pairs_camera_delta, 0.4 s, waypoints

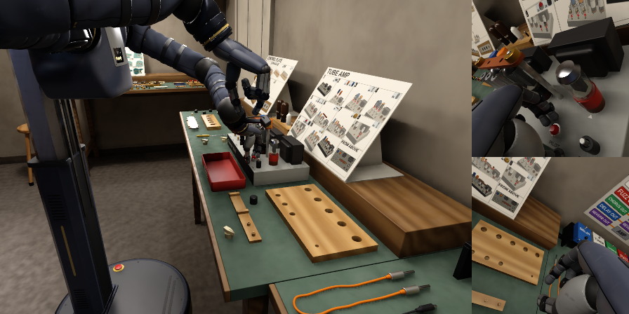R 24 -97 594, 0 92 38, 100 -2 5, 6, tips 15 32 124, 15 62 125, 6 43 74, -10 40 66, -21 39 60. L 57 0 995, 5 89 46, -49 42 -77, 35, tips 11 -19 124, 24 -69 125, 7 -69 125, -10 -40 66, -21 -40 59. Base. Camera 450, 0 -92 -38

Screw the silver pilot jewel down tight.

R: position x=+1 y=+0 z=+1 rotation rx=+0.2 ry=+0.0 rz=+0.0 grip=+1 thumb thumb_x=+0 thumb_y=+1 thumb_z=+0 index index_x=+0 index_y=+0 index_z=+1 middle middle_x=+0 middle_y=+0 middle_z=+0 ring ring_x=+0 ring_y=+0 ring_z=+0 little little_x=+0 little_y=+0 little_z=+0 | L: position x=+2 y=+0 z=+1 rotation rx=+0.6 ry=-35.6 rz=-15.0 grip=-11 thumb thumb_x=+6 thumb_y=-10 thumb_z=+0 index index_x=+0 index_y=+2 index_z=+0 middle middle_x=+0 middle_y=+2 middle_z=+0 ring ring_x=+0 ring_y=+0 ring_z=+0 little little_x=-1 little_y=+0 little_z=+0 | base forward=+0 left=+0 turn_left=+0.0
